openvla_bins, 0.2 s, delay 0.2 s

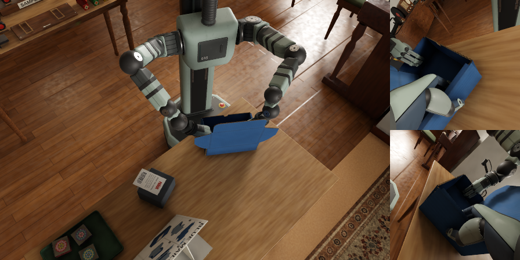R 38 35 1408, 5 53 85, 99 -14 3, 4, tips 13 34 103, 18 50 104, 3 51 104, -11 52 101. L 267 6 1440, 28 46 84, 96 -17 -22, 4, tips 13 -32 103, 17 -49 104, 3 -49 103, -11 -46 99. Base. Camera 2017, 1 -54 -84

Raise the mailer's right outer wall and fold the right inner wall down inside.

128 129 130 128 122 130 2 128 129 126 128 128 128 128 127 128 129 127 128 128 128 128 128 128 128 0 128 128 128 128 128 128 128 128 128 128 128 128 128 128 128
